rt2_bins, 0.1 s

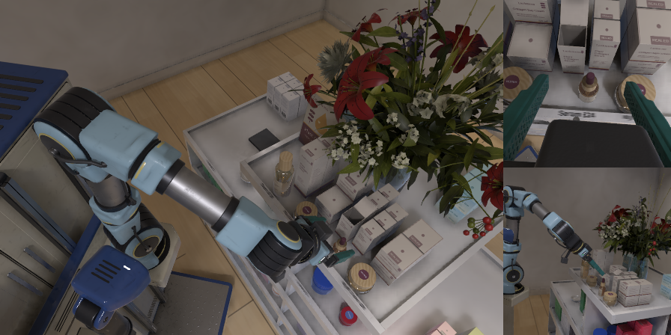R 183 -615 132, 51 -50 -70, -71 -70 -2, 80. Camera -168 -500 809, 59 12 -80, 20 -98 0

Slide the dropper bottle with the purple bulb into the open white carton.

0 128 128 128 128 128 128 0
